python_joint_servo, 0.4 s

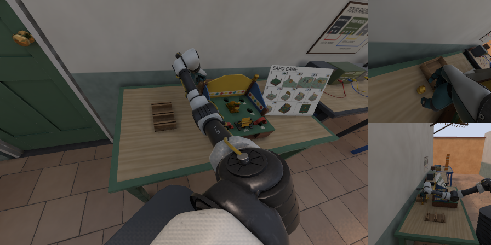R joints 53 38 58 -7 -92 62, 522 -647 89, 0 1 -100, 4 -100 -1, 29, tips 15 16 125, 15 78 126, 6 44 74, -10 40 66, -22 39 59. Torso joints 229. Base. Head -46 46. Camera 116 -63 558, 38 -50 -78, -71 -70 10
arm.servo_j([0.929, 0.655, 1.012, -0.118, -1.602, 1.081])
arm.gripper.move(0.029)
arm.move_thumb(0.015, 0.016, 0.125)
arm.move_index(0.015, 0.078, 0.126)
arm.move_middle(0.006, 0.044, 0.074)
arm.move_ring(-0.010, 0.040, 0.066)
arm.move_little(-0.022, 0.039, 0.059)
torso.move(0.229)
base.move(0.000, 0.000, 0.000)
head.move(-0.800, 0.801)

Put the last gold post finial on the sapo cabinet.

arm.servo_j([0.951, 0.659, 0.916, -0.156, -1.574, 1.167])
arm.gripper.move(0.030)
arm.move_thumb(0.015, 0.017, 0.125)
arm.move_middle(0.007, 0.044, 0.074)
arm.move_ring(-0.010, 0.040, 0.065)
arm.move_little(-0.021, 0.039, 0.059)
